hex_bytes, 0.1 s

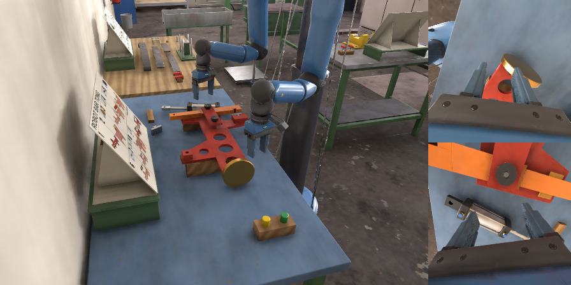R -48 616 1398, 0 100 1, -76 0 -65, 78. L 153 618 921, 0 100 0, -82 0 -58, 46. Base. Camera 765, 0 54 84, 100 0 0

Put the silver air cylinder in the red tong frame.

8008008008008008002BC80080080080080080083282582E7AD
